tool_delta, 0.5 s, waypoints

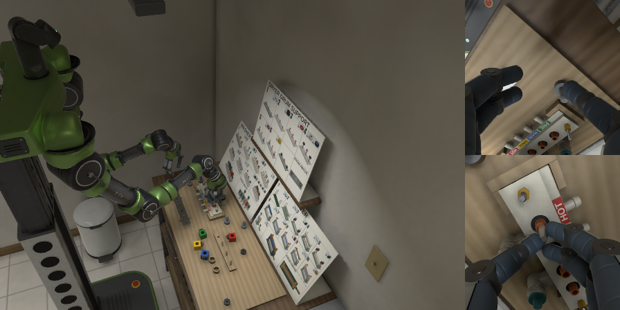R -41 1282 1183, -9 100 -2, -100 -9 -4, 0, tips 0 -8 146, 12 11 148, -12 6 146. L -244 1229 1334, 1 100 0, 54 0 84, 39, tips 0 29 146, 12 -27 146, -12 -27 146. Base. Camera 1353, 2 65 76, 100 -4 0

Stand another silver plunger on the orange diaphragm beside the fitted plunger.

R500500500500500500516t500491500i500505499m500509501 L500500500500500500501t500500500i500500500m500500500 B500500500
